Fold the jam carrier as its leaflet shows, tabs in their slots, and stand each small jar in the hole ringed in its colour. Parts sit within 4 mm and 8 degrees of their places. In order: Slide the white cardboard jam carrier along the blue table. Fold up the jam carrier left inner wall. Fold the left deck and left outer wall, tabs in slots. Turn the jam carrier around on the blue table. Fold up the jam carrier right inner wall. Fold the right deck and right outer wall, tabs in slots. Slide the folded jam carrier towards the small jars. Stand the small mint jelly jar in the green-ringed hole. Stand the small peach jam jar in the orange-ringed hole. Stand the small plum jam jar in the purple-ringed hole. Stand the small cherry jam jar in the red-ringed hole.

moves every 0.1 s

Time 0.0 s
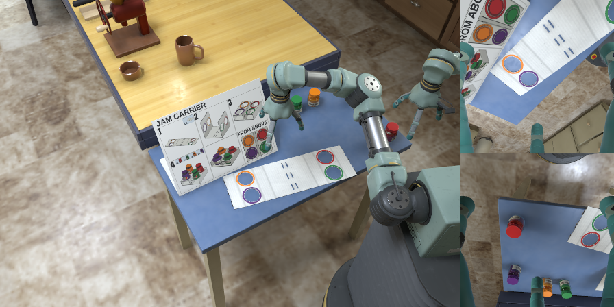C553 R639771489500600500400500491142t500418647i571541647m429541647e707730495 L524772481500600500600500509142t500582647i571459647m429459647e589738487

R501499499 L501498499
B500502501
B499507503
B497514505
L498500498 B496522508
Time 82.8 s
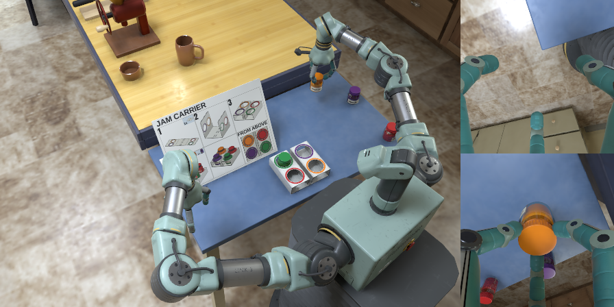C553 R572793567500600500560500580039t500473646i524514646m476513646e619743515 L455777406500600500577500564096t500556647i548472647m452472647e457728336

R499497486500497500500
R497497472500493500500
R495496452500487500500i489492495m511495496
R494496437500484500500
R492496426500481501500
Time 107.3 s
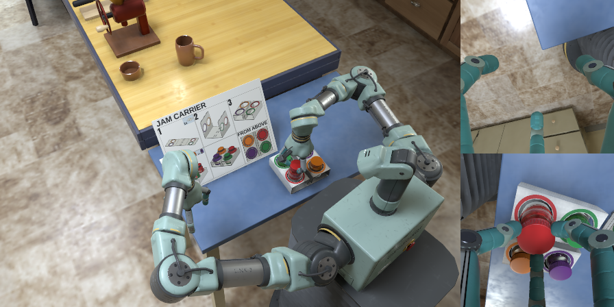C553 R542804467500600500474500596039t500472646i523512646m476513646e595753512 L455777406500600500577500564096t500556647i548472647m452472647e457727336

R501527500
R501524500
R501517500t500506498i495497498m505496498
Rt500501500i499500500m501500500
Rt500499500i501501500m499501500
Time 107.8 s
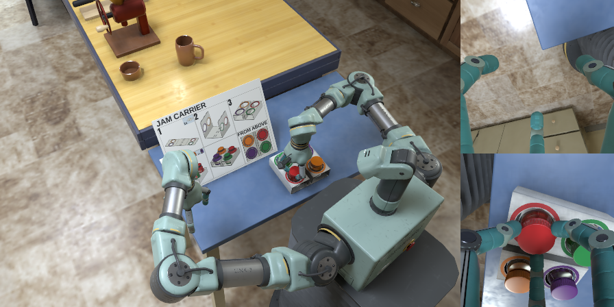C553 R542813467500600500474500596040t500471646i523513646m475514646e595758512 L455777406500600500577500564096t500556647i548472647m452472647e457727336

R501499499t500497500i503501500m498501500
R501493499t500499500i501500500m499500500
R502483500t500498500i502500500m499500500e499493499
R502468500t500490500i510506500m491505500
R502453498t500486500i513508500m488507500
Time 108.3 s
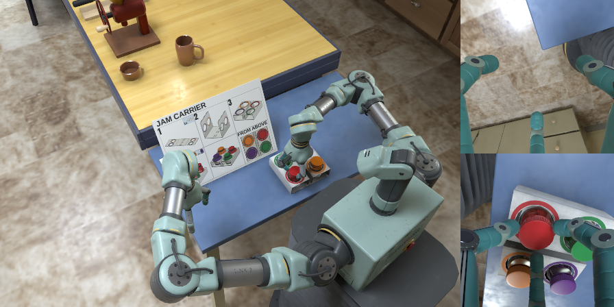C553 R542809467500600500474500596048t500467646i527515646m473515646e595756512 L455777406500600500577500564096t500556647i548472647m452472647e457728336

R500443493m489507500
R498439486i507505500
R497440479t500496500i505503500m495503500
R495442472t500489500i511507500m489506500e478463485
R495449470t500485500i513508500m487508500
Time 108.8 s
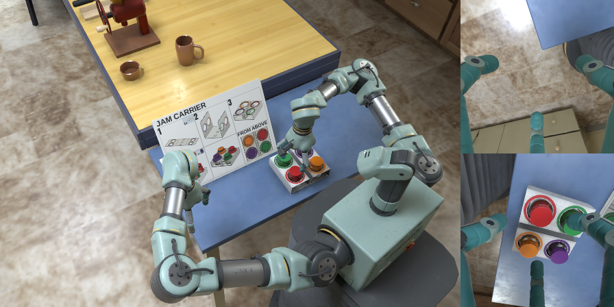C553 R541787462500600500474500596078t500452646i541523646m459523646e592741509 L455777406500600500577500564096t500556647i548472647m452472647e457728336

R496458473
R498471481m494504500
R500483489i502501500
hold
hold
